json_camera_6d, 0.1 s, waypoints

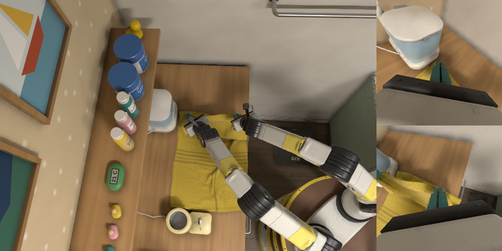R 236 -43 1582, -16 -21 96, 90 -43 6, 3. L -1 -47 1608, -34 -38 86, 84 -53 10, 2. Camera 2526, -8 -32 -94
{"right": {"position": [0.236, -0.043, 1.582], "rotation": [-0.399, -0.880, -0.258, 0.902, -0.427, 0.061], "gripper": 0.003}, "left": {"position": [-0.001, -0.047, 1.608], "rotation": [-0.413, -0.758, -0.505, 0.843, -0.527, 0.102], "gripper": 0.002}}

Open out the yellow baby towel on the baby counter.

{"right": {"position": [0.237, -0.065, 1.613], "rotation": [-0.389, -0.886, -0.251, 0.907, -0.416, 0.062], "gripper": 0.000}, "left": {"position": [0.001, -0.066, 1.646], "rotation": [-0.398, -0.719, -0.569, 0.827, -0.550, 0.116], "gripper": 0.000}}
